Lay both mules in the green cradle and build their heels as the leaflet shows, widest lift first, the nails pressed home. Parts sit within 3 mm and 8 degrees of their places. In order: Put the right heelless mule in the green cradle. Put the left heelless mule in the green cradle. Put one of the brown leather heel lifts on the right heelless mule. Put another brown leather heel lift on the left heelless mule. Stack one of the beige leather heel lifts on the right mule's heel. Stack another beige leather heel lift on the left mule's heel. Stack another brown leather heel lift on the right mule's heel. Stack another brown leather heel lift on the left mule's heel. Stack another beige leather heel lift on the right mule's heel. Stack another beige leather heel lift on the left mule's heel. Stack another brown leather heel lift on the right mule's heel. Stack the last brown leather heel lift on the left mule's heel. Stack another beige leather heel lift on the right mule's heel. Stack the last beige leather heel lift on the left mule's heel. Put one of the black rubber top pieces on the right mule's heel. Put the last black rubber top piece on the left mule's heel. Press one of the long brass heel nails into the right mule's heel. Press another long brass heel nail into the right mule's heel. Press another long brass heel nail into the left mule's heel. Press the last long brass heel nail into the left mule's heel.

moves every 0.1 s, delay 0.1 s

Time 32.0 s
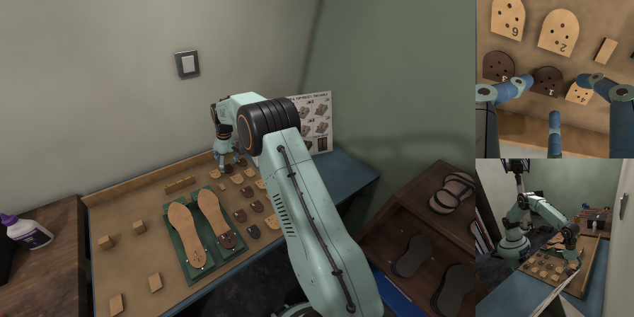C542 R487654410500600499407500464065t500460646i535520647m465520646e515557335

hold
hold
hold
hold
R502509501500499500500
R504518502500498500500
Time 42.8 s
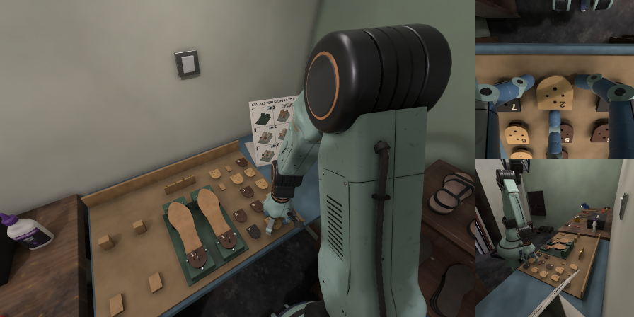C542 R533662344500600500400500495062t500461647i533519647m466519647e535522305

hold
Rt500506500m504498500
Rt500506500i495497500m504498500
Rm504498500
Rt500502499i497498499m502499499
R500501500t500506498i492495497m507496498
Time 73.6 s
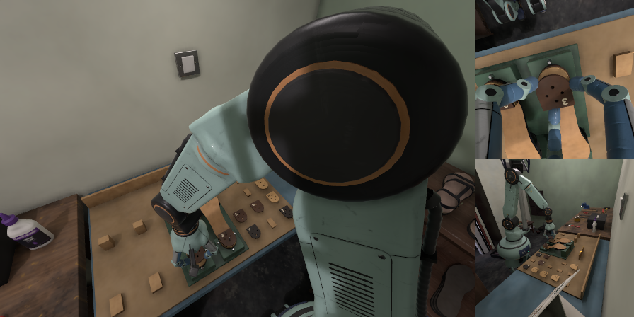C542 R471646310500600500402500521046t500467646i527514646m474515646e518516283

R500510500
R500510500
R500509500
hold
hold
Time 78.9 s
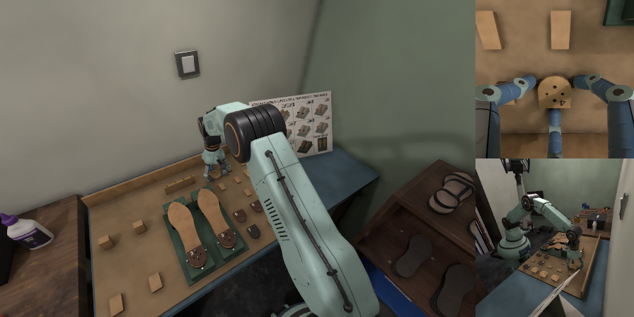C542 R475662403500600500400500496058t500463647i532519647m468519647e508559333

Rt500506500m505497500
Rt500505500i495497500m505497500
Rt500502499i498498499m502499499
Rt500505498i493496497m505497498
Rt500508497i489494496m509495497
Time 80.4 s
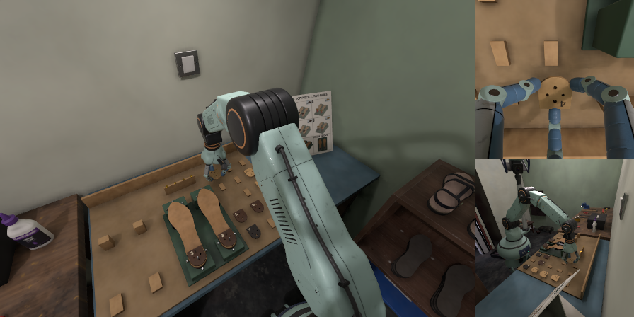C542 R477652393499600501400499496044t500471647i526516646m474515646e510548327

R508471459
R509476455
R510485453
R510491450i490492496
R510496449
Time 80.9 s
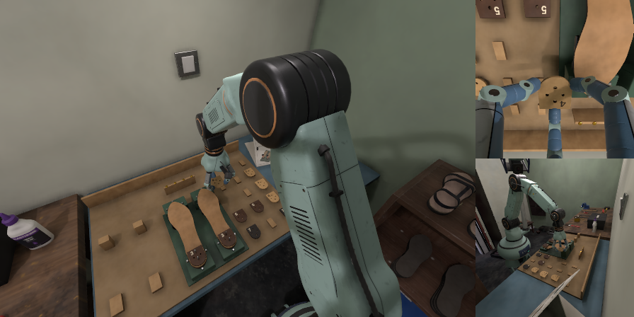C542 R483640367499600501400499496044t500471647i526516646m474515646e518526305

R510499449
R510500450
R510500451
R510500451
R510500453499499499500
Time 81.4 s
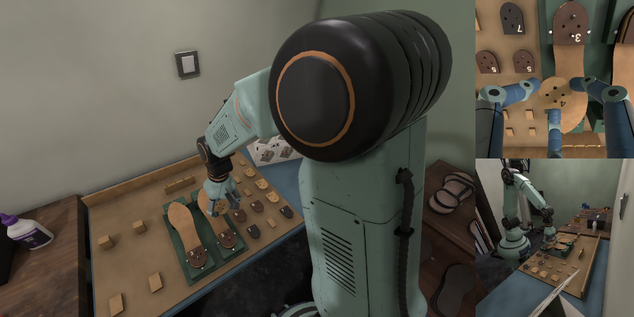C542 R488639342499600501400499496044t500470647i526515646m474515646e524518292

R508500463
R505500475
R502500487
hold
R500500500
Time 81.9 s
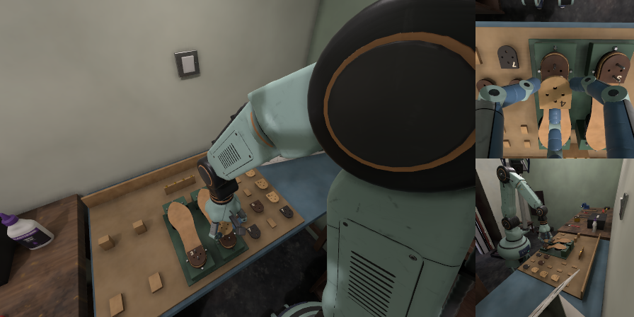C542 R491639327500600501400500495044t500471647i526515646m474515646e529513282

hold
hold
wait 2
R503505496
R506511492
R506513492
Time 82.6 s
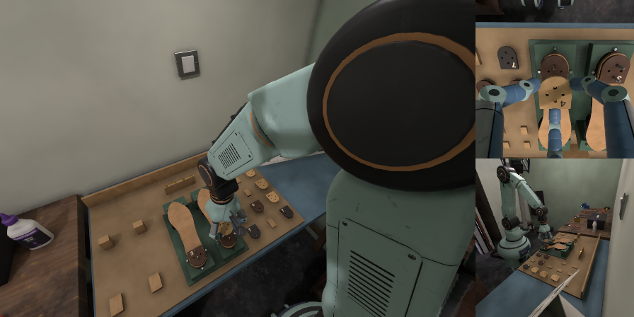C542 R492640327500600500400500495044t500471647i526515646m474515646e529513282

R504512494500501500500
R501509497
R500505500
R500503501
R499504501
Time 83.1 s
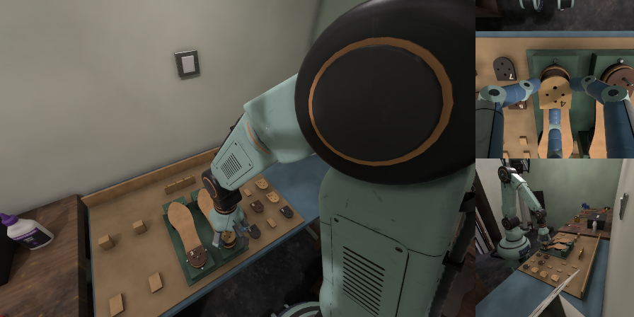C542 R493646324500600500400500496044t500470647i526515646m474515646e527514284

R499508501
R500511500
R501508500m509494497
hold
hold
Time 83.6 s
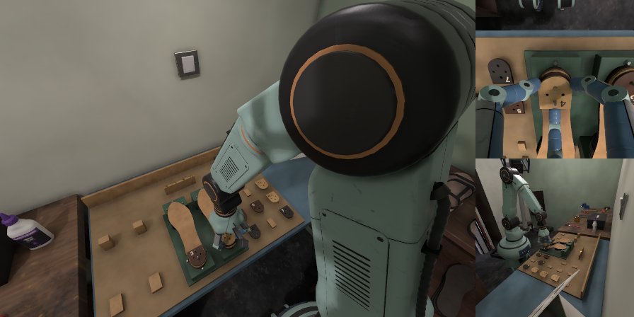C542 R493650325500600500400500496044t500471647i526515646m474515646e525516287

hold
Rt500504498i495496498m505497498
Rt500501500i499500500m501500500
Rt500498500i502501500m498501500
Rt500496500i503502500m496502500
Rt500493500i505503500m494503500
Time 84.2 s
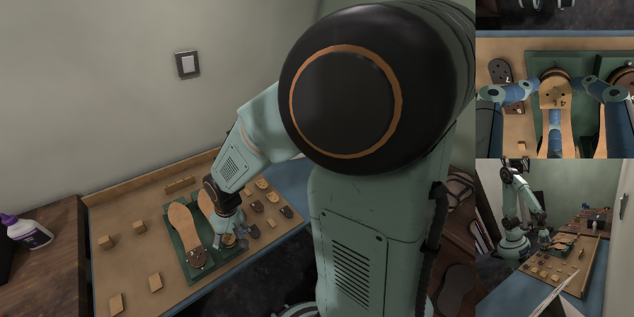C542 R493650325500600500400500496049t500468647i528516647m472516646e525516287

hold
Rm497502500
Rt500499500
R500495501
R501487503
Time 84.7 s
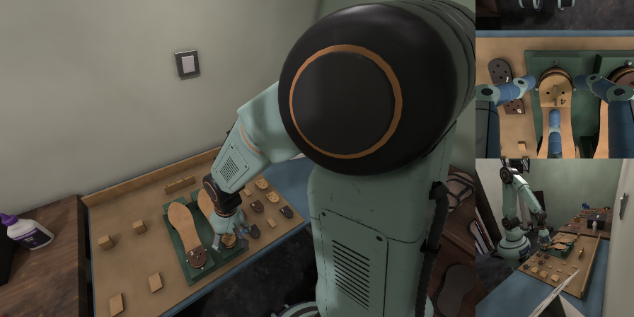C542 R493649325500600500400500496059t500463647i532519647m468519646e526515286

R506483512
R514484526
R520489539
R523494546
R524497548
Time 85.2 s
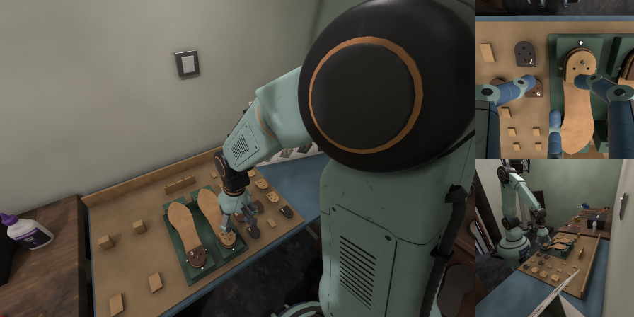C542 R501642340500600500400500496059t500463647i532519647m468519646e529515289

R525498548
R525499548
R525502548
R525507548
R524513547
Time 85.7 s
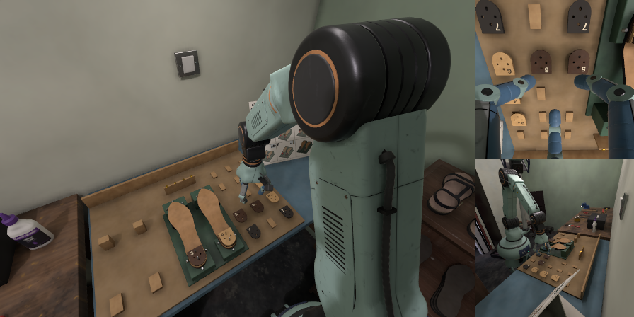C542 R514642366500600499400500496059t500463647i532519647m468519646e530522304

R522519545501500500500
R521524542
R518523535
R514519526
R509513517
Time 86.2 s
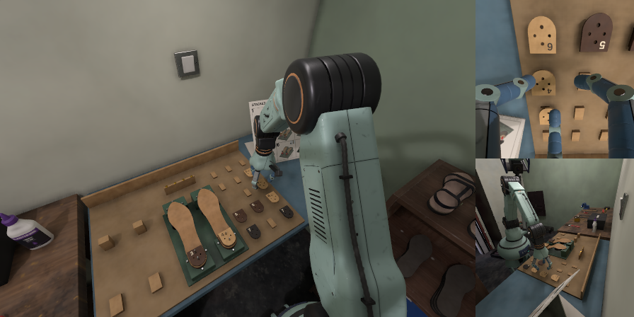C542 R524652385500600499400500496059t500463647i532519647m468519646e532532319

hold
hold
hold
hold
R502509501
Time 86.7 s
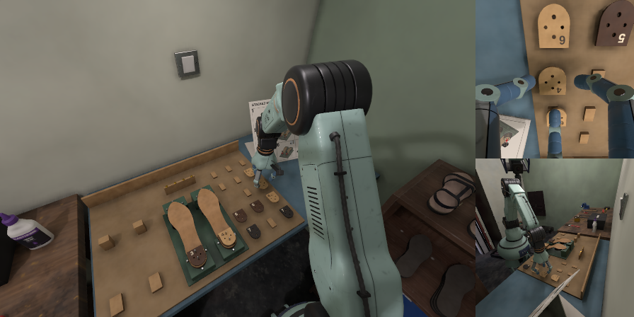C542 R525654388500600500400500496059t500463647i532519647m468519646e532535323

R503518501
R502519500
R501515500
R500508500
R500503500
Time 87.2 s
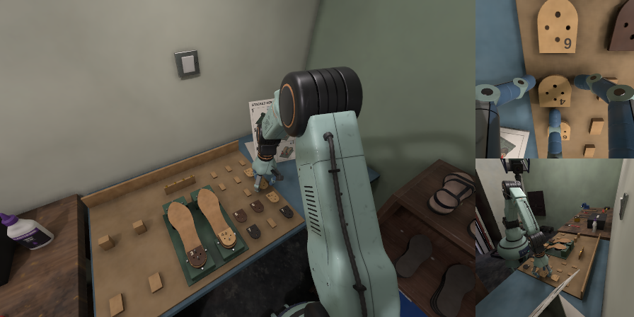C542 R526662389500600500400500496059t500463647i532519647m468519646e532539327

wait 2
Rt500505500i496497500m505497500
Rm508495500
Rt500505500i496497500m505497500
Rt500505500i495498500m504498500
Rt500505500i495498500m503498500
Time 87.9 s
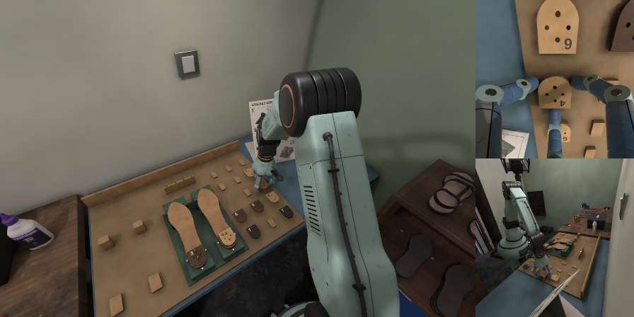C542 R526662389500600500400500496048t500468647i529516647m473515646e532539327

Rt500502499i497499499m502499499
Rt500504498i494496497m506496498
Rt500508497i490493496m511494496
Ri490493496m511494496
hold
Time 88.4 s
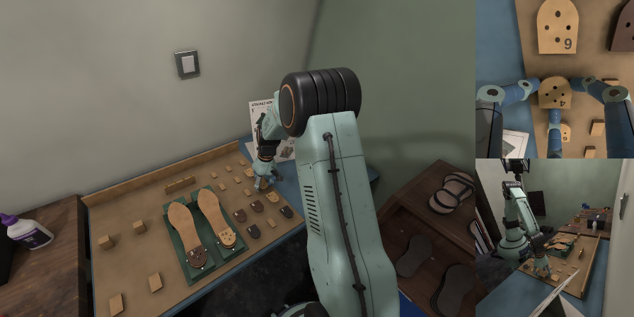C542 R526662389500600500400500496044t500470646i527516646m475514646e532539327

R499499499
R496494495m509495497
R493487490
R487478483
R482470477
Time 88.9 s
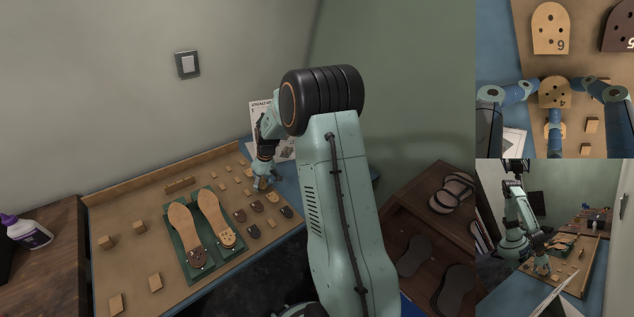C542 R524658385500600500400500496044t500470646i527515646m475514646e531534321

R478466471
R475466467
R472472464
R470479462
R469488459
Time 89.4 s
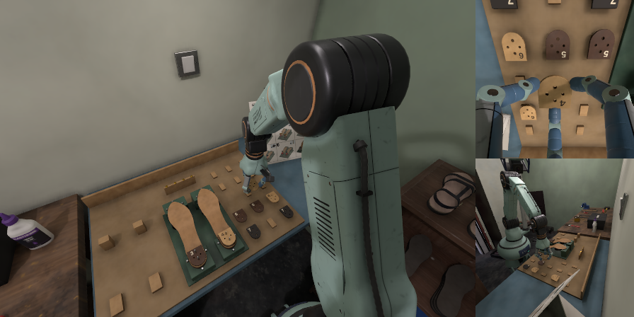C542 R511642368500600501400500496044t500470646i527515646m475514646e528521303

R467494457
R466498457
R467500457
R467500457
R466500457
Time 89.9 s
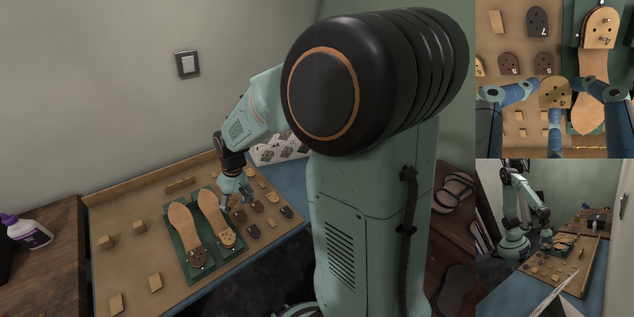C542 R493639345500600501400500496044t500470646i527515646m475514646e526516290

R467500457
R467500457
R467501458499499500500
R468501460
R474500468i491493497
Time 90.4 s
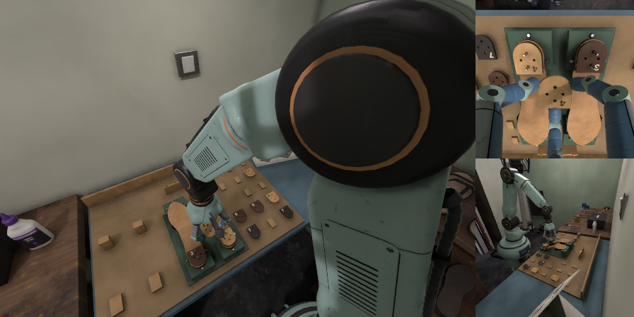C542 R476639321501600501400501496044t500470646i527515646m475514646e523515283

R482500477
R490500487
hold
hold
hold
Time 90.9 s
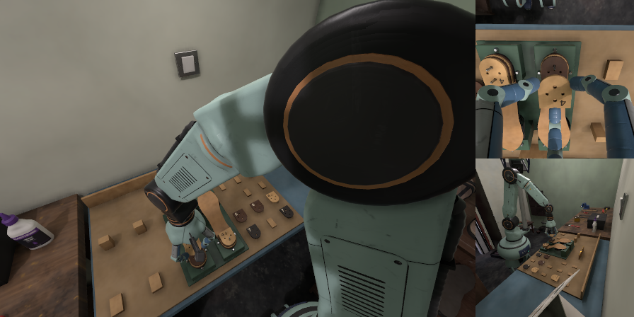C542 R469639313500600500400500495044t500470646i527515646m476514646e521515281

hold
hold
hold
R502506497500501500500
R504512494
R505514493500501500500
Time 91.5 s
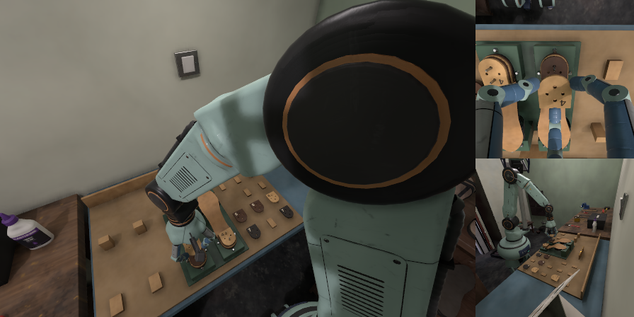C542 R470641312500600500400500496044t500469646i527515646m476514646e521515282

R504512495
R502508498
R500505500
R499504501
R499504501
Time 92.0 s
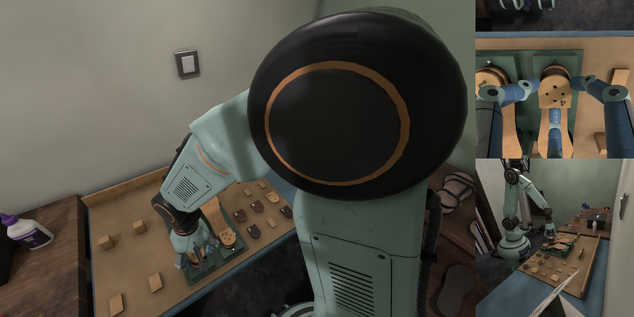C542 R471646310500600500400500497044t500469646i527515646m476514646e518516283

R500508500
R500511500i490494496m508494497
R500508500
hold
hold
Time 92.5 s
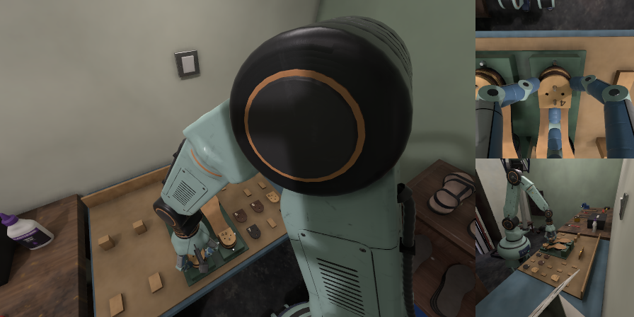C542 R471650311500600500400500497044t500469646i527515646m475514646e516518285

hold
Rt500504499i495497499m504497499
Rt500499500i500499500m501500500
Rt500498500i502501500m498501500
Rt500496500i504502500m497502500
Rt500495500i505503500m494503500
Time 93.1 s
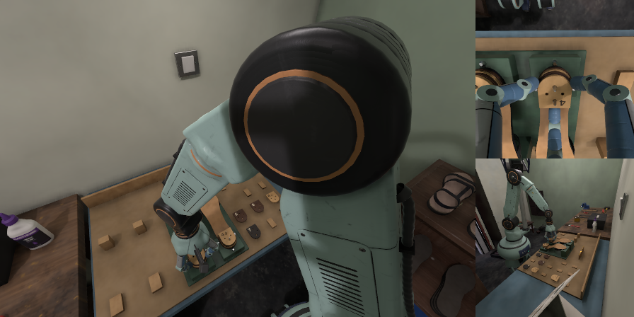C542 R471650311500600500400500497049t500467647i529516646m473515646e516518285

Rm494503500
Ri502502500
hold
R501495501
R502486502
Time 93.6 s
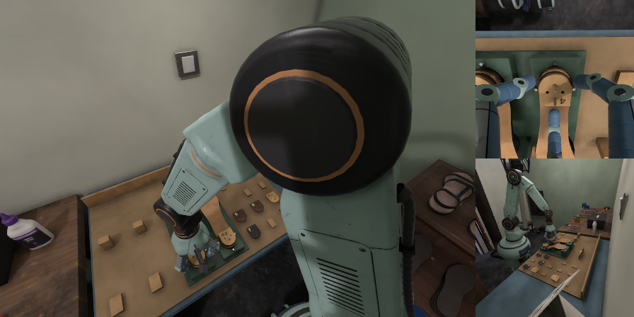C542 R471649311500600500400500497058t500463647i533518646m468518646e517517284

R508482510500498500500
R519485523500494500500
R528490534500491500500
R532494539500490500500
R533496540500489500500
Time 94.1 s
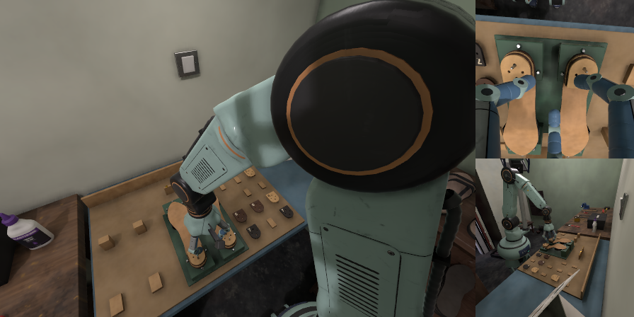C542 R481642324499600500401499486059t500463647i533519646m468518646e524515284

R534497541500489500500
R534498541501489499500
R534498542501489499500
R529507536501490499500
R522524527501493499500
